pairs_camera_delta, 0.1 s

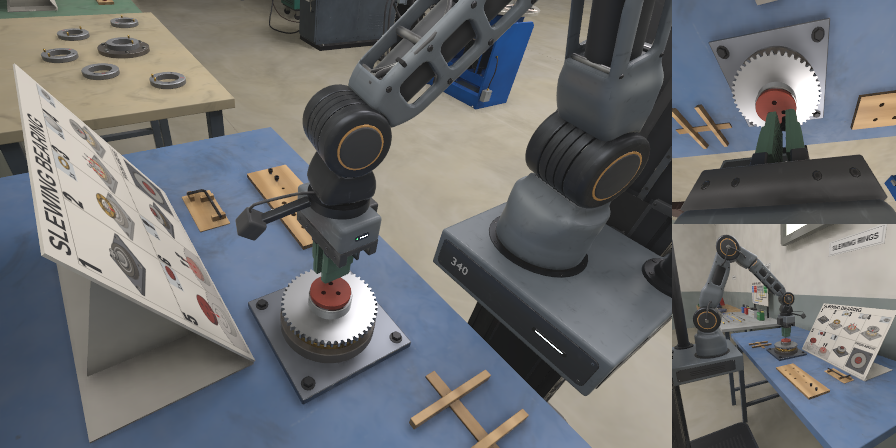R -5 53 518, -8 77 64, -55 -57 61, 9. Base. Camera 482, 8 -77 -63

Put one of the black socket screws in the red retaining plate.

position x=-1 y=+3 z=+1 rotation rx=-0.2 ry=+0.0 rz=+0.1 grip=-3 | base forward=+0 left=+0 turn_left=+0.0
